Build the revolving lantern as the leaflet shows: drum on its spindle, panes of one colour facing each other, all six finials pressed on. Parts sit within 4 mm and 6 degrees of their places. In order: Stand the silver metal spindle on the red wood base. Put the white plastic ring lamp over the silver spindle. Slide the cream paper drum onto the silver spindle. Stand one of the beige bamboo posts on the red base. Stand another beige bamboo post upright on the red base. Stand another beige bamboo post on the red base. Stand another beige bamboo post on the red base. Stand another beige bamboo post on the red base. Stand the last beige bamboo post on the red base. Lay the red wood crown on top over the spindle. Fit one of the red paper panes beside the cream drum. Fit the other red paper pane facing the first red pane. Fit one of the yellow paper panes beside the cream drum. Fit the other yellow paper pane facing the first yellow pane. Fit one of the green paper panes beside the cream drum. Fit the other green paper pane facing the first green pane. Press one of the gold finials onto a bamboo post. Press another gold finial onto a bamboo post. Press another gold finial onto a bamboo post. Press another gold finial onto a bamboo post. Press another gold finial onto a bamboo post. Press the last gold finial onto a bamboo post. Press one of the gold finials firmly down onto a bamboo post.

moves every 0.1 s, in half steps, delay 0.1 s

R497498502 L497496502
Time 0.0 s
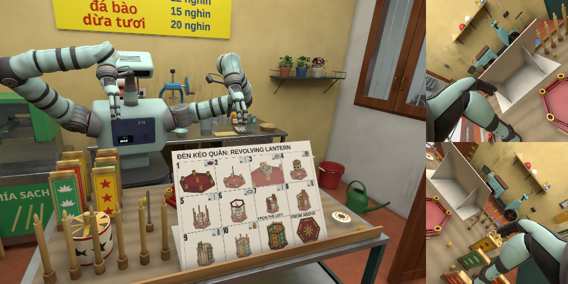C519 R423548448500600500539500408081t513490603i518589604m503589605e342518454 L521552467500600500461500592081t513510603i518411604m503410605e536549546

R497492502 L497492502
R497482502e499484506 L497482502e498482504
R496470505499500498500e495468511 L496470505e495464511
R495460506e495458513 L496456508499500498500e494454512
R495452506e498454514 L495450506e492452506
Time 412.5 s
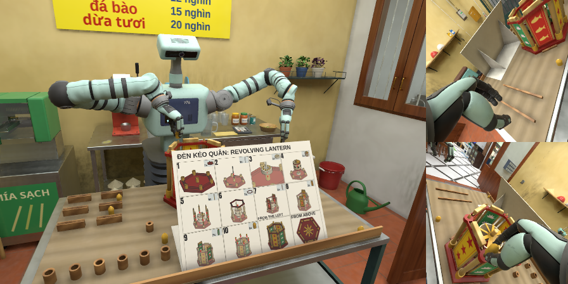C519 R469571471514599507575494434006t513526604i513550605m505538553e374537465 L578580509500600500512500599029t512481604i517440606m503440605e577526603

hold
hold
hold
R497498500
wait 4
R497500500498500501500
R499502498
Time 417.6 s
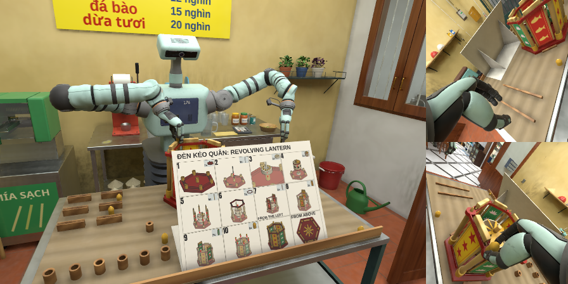C519 R470577470511599506575495434005t519526604i513549605m505538553e375539464 L578580509500600500512500599029t512481604i517440606m503440605e577526603

R497496502t497509498
R500496503t496509497
R500496503
hold
R498494501
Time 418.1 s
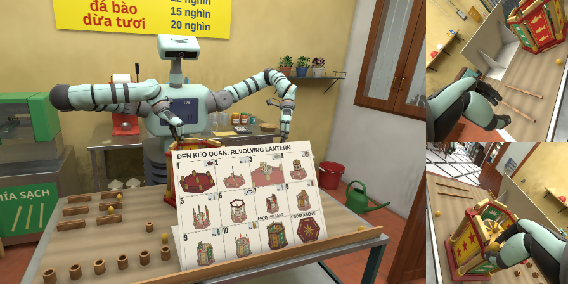C519 R470576470511599506575495434005t516526604i513550605m505538553e375539464 L578580508500600500512500599029t512481604i517440606m503440605e577526603

hold
hold
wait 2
Rt498510498i501490497
hold
hold
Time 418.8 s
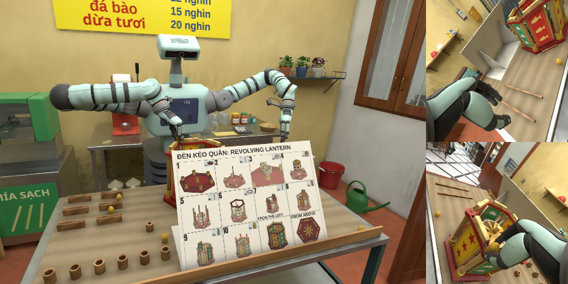C519 R470576470511599506575495434005t515526604i513550605m505538553e375539464 L578580508500600500512500599029t512481604i517440606m503440605e577526603

hold
hold
hold
R497496502
R497494502
hold
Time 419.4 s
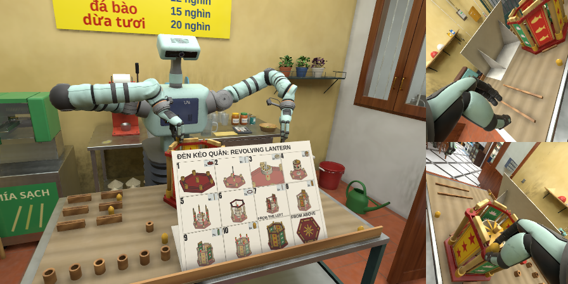C519 R470576470511599506575495434005t514526605i513551605m505538553e375539464 L578580508500600500512500599029t512481604i517440606m503440605e577526604

R498494501
R498492501
hold
hold
hold
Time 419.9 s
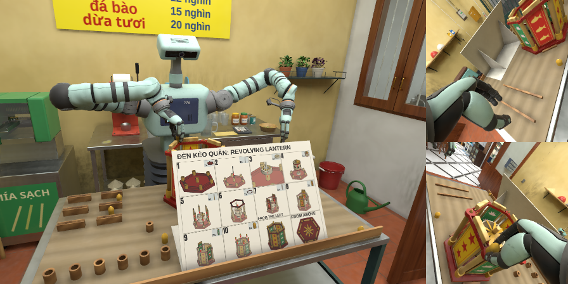C519 R470575470511599506575495434005t514526605i513551605m505538553e375538464 L578580508500600500512500599029t512481604i517440606m503440605e577526603

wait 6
R497500502
R494502502
R494502502
R497500502
R498500501t499510497
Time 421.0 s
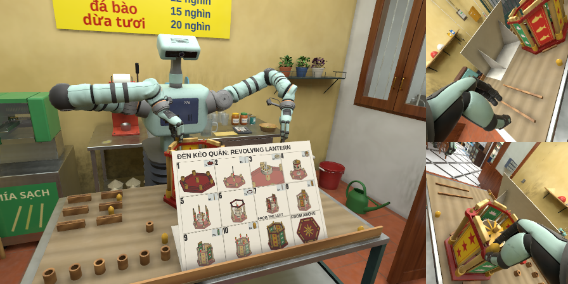C519 R470576470512599506575495434005t514526605i513551605m505538553e375539464 L578580508500600500512500599029t512481604i517440606m503440605e577526603

R498502501
hold
R498500504
hold
hold
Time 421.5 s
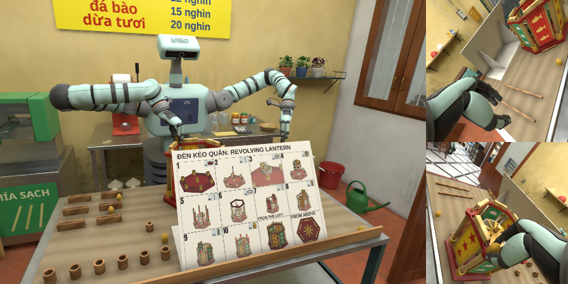C519 R470576471512599506575495434005t513526604i513551605m505538553e375539464 L578580509500600500512500599029t512481604i517440606m503440605e577526603

Rt500509497
Rt500504499i501496499
Rt500499500i500501500
Rt500499500
Rt500498500i500502500
Rt500498500i500502500
Rt500498500
Ri499502500
Rt501500500m500501503
Rt501498500i500504500m500500504
Rt500498500m500497505
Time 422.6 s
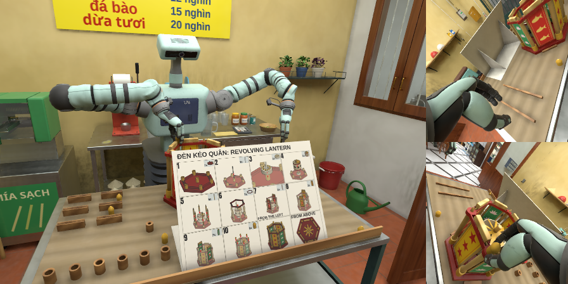C519 R470577471511599506575495434011t513523604i512556605m505538555e375539464 L578580508500600500512500599029t512481604i517440606m503440605e577526604

Rm500499505
hold
Rt500498500i500501500m500501504
Rt500499500m500500502
R498488501t500498500m500500502
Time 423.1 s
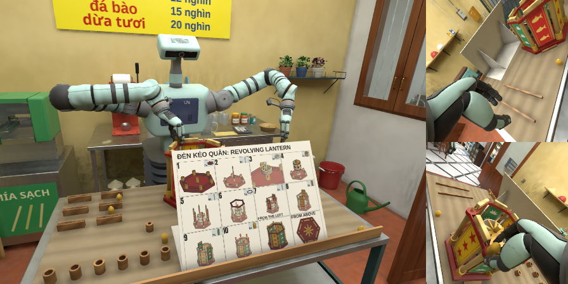C519 R470577471511599506575495434015t513520604i513559606m505537561e375539464 L578580508500600500512500599029t512481604i517440606m503440605e577526603

R497476500t500499500
R498460501t500498500i500501500
R500448503t500499500
R496448488500502500500t500498500i500502500
R487454465t500499500i500501500
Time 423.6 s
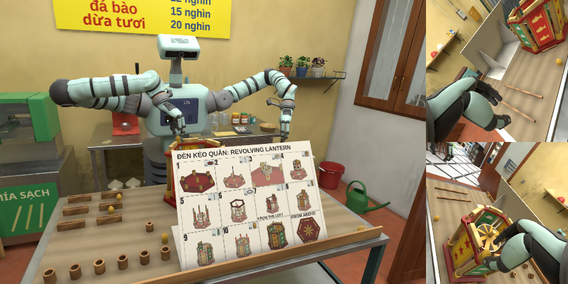C519 R470566469511599506574495433017t512519604i513560606m505537562e375534465 L578580509500600500512500599029t512481604i517440606m503440605e577526603

R478470445500504497500
R472488429500506497500t500499500i500501500
R469498422500506500500
R469500419500506500500
R472502419
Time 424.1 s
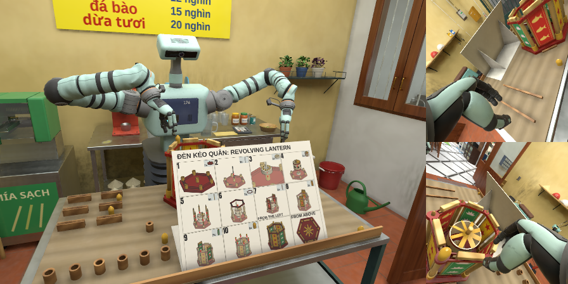C519 R463563449512599506571496430019t512518604i513561606m505537562e368535468 L577580508500600500512500599029t512481604i517440606m503440605e577526603

R472502419499506498500
R472500422499506498500
R473500421497506500500i500501500
R473502421498506501500
R473502421500506500500t501499500
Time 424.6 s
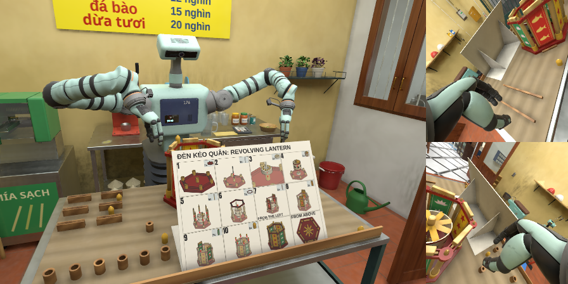C519 R456564424513599506567496426019t512517604i513562606m505537562e368538467 L578580508500600500512500599029t512481604i517440606m503440605e577526604

R479502436499506498500
R487502458t500499500e509492496
R492502471e508464504
R499504478e516428513
R496512473500504500500e523422515
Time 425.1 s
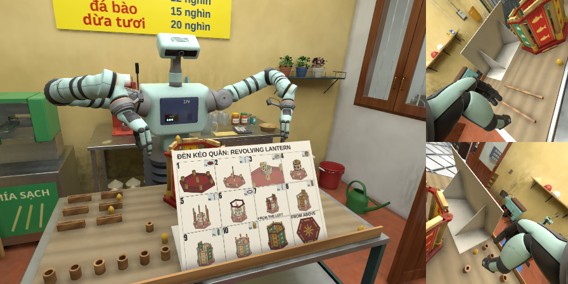C519 R454566414514599506566495425020t513517604i513562606m505537562e371531468 L577580509500600500512500599029t512481604i517440606m503440605e577525604

R497526461499508498500e527460500
R507550458
R513568464500504500500
R517572468498506501500
R524574471498506501500
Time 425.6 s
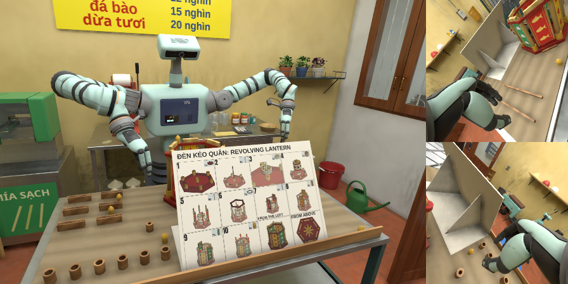C519 R458582402514599505562495421020t513517604i513562606m505537562e379530465 L578580508500600500512500599029t512481604i517440606m503440605e577525603

R528576473500504500500
R529576475500504500500
R530576476
R533576477
R532572482499502498500
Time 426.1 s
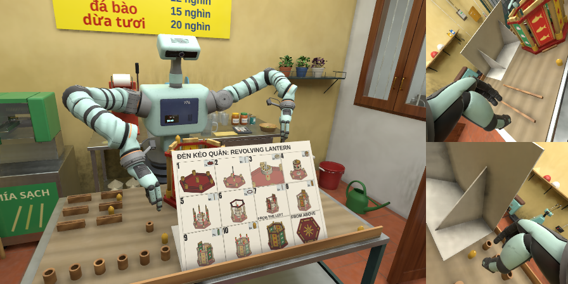C519 R466600395514599505560495420020t513517604i513562606m505537562e391542458 L578580508500600500512500599029t512481604i517440606m503440605e577525604

R521564492
R512554499
R504542502
R500528503
hold
